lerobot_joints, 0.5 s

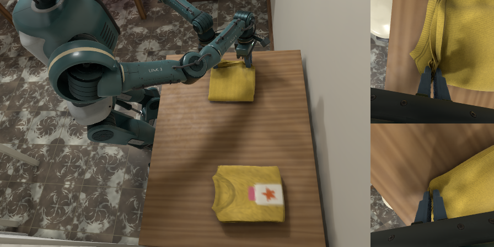R joints 63 2 -65 39 44 -87 80, 598 -117 19, 5 -21 -98, -71 -69 11, 6. L joints 64 9 -87 77 65 -70 43, 471 -55 19, 9 -20 -97, -44 -89 14, 7. Torso joints 405. Base. Camera 234 -736 921, 2 46 -89, 93 -34 -16
{"right_j1.pos": 63.4, "right_j2.pos": 2.2, "right_j3.pos": -65.4, "right_j4.pos": 39.3, "right_j5.pos": 43.9, "right_j6.pos": -87.3, "right_j7.pos": 79.5, "right_grip.pos": 6, "left_j1.pos": 64.0, "left_j2.pos": 8.9, "left_j3.pos": -87.2, "left_j4.pos": 76.8, "left_j5.pos": 64.5, "left_j6.pos": -70.1, "left_j7.pos": 43.2, "left_grip.pos": 6, "t1.pos": 405.4, "forward.pos": 0.0, "left.pos": 0.0, "turn_left.pos": 0.0}

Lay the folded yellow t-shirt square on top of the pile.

{"right_j1.pos": 62.9, "right_j2.pos": 4.6, "right_j3.pos": -64.8, "right_j4.pos": 43.9, "right_j5.pos": 44.0, "right_j6.pos": -89.0, "right_j7.pos": 81.1, "right_grip.pos": 0, "left_j1.pos": 64.6, "left_j2.pos": 9.0, "left_j3.pos": -86.7, "left_j4.pos": 78.4, "left_j5.pos": 64.4, "left_j6.pos": -71.3, "left_j7.pos": 44.8, "left_grip.pos": 5, "t1.pos": 404.9, "forward.pos": 0.0, "left.pos": 0.0, "turn_left.pos": 0.0}
